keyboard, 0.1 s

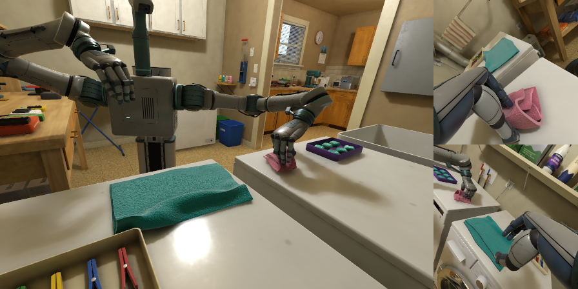R -243 81 532, 28 96 -6, 79 -27 -56, 36, tips 15 22 122, 21 73 123, 4 73 123, -13 74 120, -28 75 108. L 208 252 571, -8 99 -9, 85 11 52, 35, tips 4 13 119, 19 -32 111, 5 -40 116, -13 -47 119, -28 -50 106. Camera 284, 2 35 94, 100 -5 0

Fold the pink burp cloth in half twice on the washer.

L> d1 r4 i1
